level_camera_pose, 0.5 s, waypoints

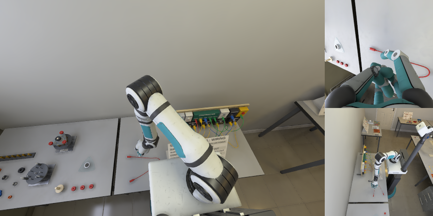R -174 948 321, -46 88 9, 58 38 -72, 27, tips 0 32 87, 19 -6 147, -8 -8 125, -12 17 146, 19 3 102. Base. Camera 1874, 0 80 60, 100 0 0
R457737330454588509558538428027t500500500i500500500m500500500r500500500l500500500 B500500500

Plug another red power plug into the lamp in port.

R441755325450586500570541441031t500496513i501500499m495490485l501503491
